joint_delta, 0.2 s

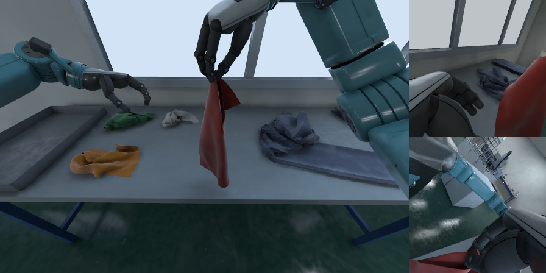R joints 111 12 -45 65 116 -102 -51, 488 -20 385, 7 23 -97, -49 85 17, 0, tips 18 42 123, 20 54 125, 3 51 124. L joints 110 53 -85 75 147 -71 3, 550 192 293, -47 -67 -57, -82 58 0, 46, tips 15 -16 124, 21 -77 125, 4 -77 125. Torso joints 204. Base. Head 0 40. Camera 195 0 467, 77 0 -64, 0 -100 0

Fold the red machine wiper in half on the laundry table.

R500497498489498498493500t501524488i499483492m501493496 L498495499490500497497501t500500500i500501500m500501500 B489500500
